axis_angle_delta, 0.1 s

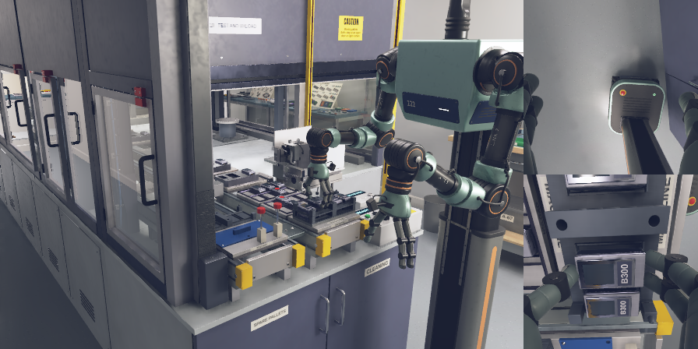R 305 -323 233, 0 0 -100, -27 96 0, 59, tips 0 -38 145, 12 38 146, -12 37 146. L 428 231 310, 13 1 -99, 2 -100 0, 126, tips 0 75 145, 12 -74 147, -12 -74 147. Base. Camera 1092 1034 798, -37 -88 -29, -92 39 0

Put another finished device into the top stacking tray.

right position: 0.0 0.0 -1.1; rotation: 0.79 0.51 -0.33 0.1; gripper: 4.4; thumb: 0.0 1.8 -0.3; index: 0.0 -1.4 -0.2; middle: 0.0 -1.4 -0.2
left position: 0.0 0.0 0.0
base: 0.0 0.0 0.0
